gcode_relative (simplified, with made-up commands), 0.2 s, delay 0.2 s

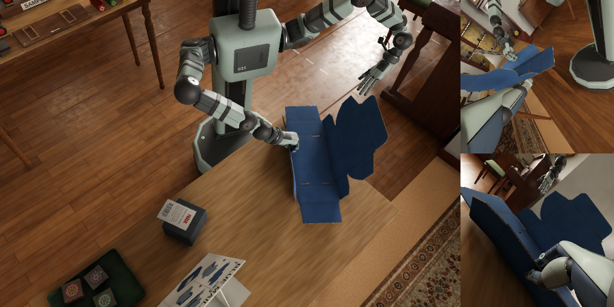R 466 65 832, 3 21 -98, 11 97 21, 0, tips 14 31 104, 18 40 105, 3 39 105, -10 38 102. L 297 486 905, -6 13 -99, -42 90 14, 25, tips 46 -87 63, 23 -120 82, 4 -129 86, -15 -122 82. Base. Camera 1161 -399 2017, -52 16 -84, 28 96 1

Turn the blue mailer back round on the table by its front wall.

T1 G91 G1 X-3.0 Y-2.0 Z0.5 A0.0 B0.0 C-1.4 S0.0
T1 M100 (thumb) -1.2 -0.9 -1.0
T2 G91 G1 X0.0 Y0.0 Z0.0 A0.0 B0.0 C0.0 S25.0
